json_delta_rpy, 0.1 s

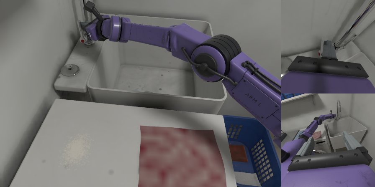R 346 -64 1211, 8 98 -18, 100 -8 -2, 94. L 562 886 966, 55 77 -31, 83 -53 16, 0. Camera -191 597 1396, 70 6 -71, 11 -99 3

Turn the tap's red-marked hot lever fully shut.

{"right": {"position": {"x": 0.3, "y": 0.5, "z": -0.1}}, "left": {"position": {"x": -0.5, "y": 0.4, "z": -0.1}}}
